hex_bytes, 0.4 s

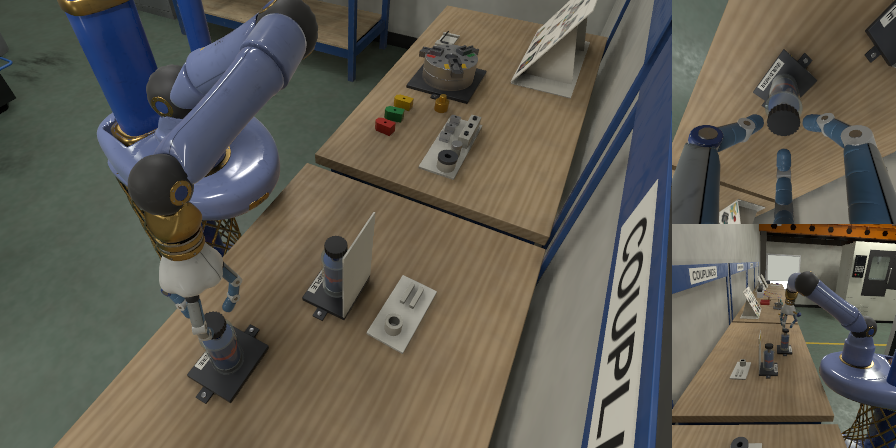R -211 607 336, 2 99 -16, 94 -8 -33, 48, tips 0 -35 147, 29 16 147, -25 14 146. Base. Camera 783, -1 75 66, 100 1 0

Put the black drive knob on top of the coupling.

94572D4CD6CD61B7AF67C8007757F487C84D80177584F803800800800
